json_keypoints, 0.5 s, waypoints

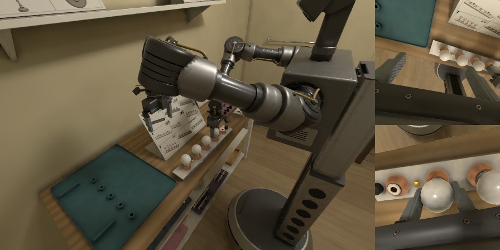R 427 40 75, 0 0 -100, 0 100 0, 51. L 521 360 323, 0 0 -100, 0 -100 0, 110. Base. Camera 65 755 722, 50 -63 -59, -81 -58 -7
{"right": {"points": [426.3, 40.4, 195.1, 426.6, 4.4, 75.2, 426.8, 75.2, 74.9]}, "left": {"points": [521.2, 360.2, 442.6, 521.1, 295.1, 322.6, 521.2, 425.1, 322.6]}, "base": [0.0, 0.0, 0.000]}

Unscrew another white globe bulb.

{"right": {"points": [426.9, 39.9, 195.6, 424.4, -0.1, 75.3, 429.8, 81.5, 75.9]}, "left": {"points": [521.3, 360.1, 442.7, 521.3, 295.1, 322.7, 521.3, 425.1, 322.7]}}
